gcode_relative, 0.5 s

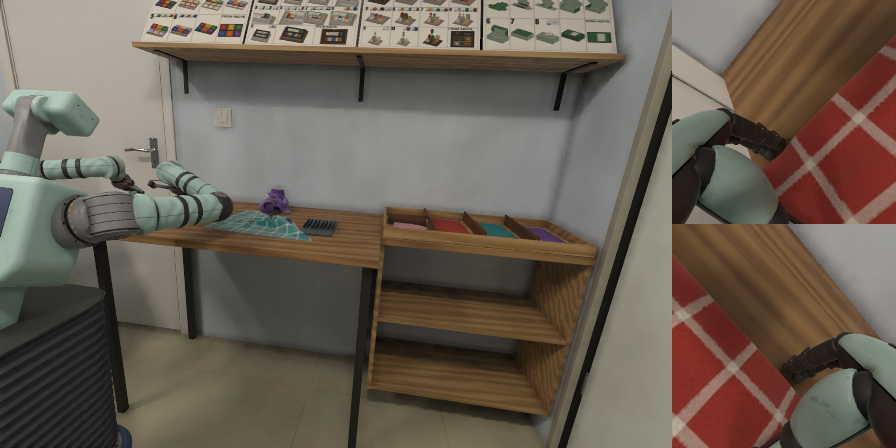R 670 -90 813, -1 0 -100, 100 0 -1, 81, tips 12 -9 104, 18 86 105, 4 87 105. L 671 121 814, -1 0 -100, -100 1 1, 81, tips 12 8 104, 18 -87 105, 3 -87 105. Base. Camera -499 -850 1158, 95 13 -27, 15 -99 6

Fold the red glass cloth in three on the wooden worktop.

T1 G91 G1 X-4.7 Y0.1 Z0.8 A-0.5 B0.0 C0.0 S74.5
T1 M100 (thumb) 0.5 3.9 0.3
T1 M100 (index) 0.0 -3.1 0.1
T1 M100 (middle) 0.0 -0.7 0.0
T2 G91 G1 X-4.9 Y0.7 Z-1.7 A0.0 B0.0 C0.0 S70.0
T2 M100 (thumb) -0.5 -4.0 0.1
T2 M100 (index) -0.1 2.9 -0.1
T2 M100 (middle) 0.0 4.0 0.0
